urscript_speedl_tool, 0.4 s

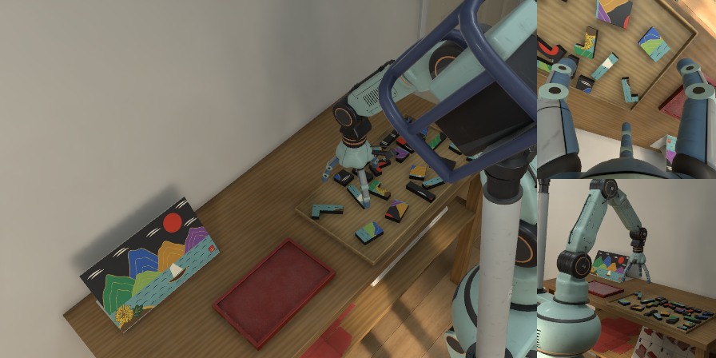R 89 1074 972, 0 100 0, -72 0 -69, 142, tips 0 -82 147, 71 41 147, -71 41 147. Base. Camera 1221, -10 73 68, 99 13 0

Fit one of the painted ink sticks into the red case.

speedl(in_tool([0.000, -0.008, 0.009, 0.00, 0.00, 0.02]), a=5)
rq_move(13)
set_thumb([0.000, 0.030, 0.000])
set_index([-0.025, -0.015, 0.000])
set_middle([0.025, -0.015, 0.000])
set_base([0.000, 0.000, 0.000])
